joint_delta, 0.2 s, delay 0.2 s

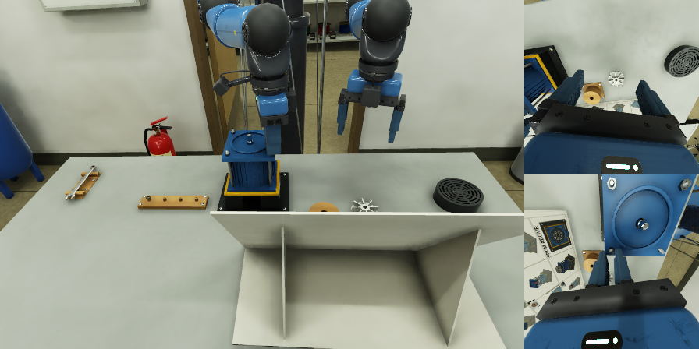R joints -23 19 82 0 -101 -77, 511 -28 172, 0 0 -100, -98 -17 0, 15. L joints -7 5 101 0 -105 -13, 460 171 169, 0 0 -100, 34 94 0, 94. Torso joints 840. Camera 1042 -4 525, -78 -7 -63, -5 100 -6

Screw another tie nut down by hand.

R500493508500498281500
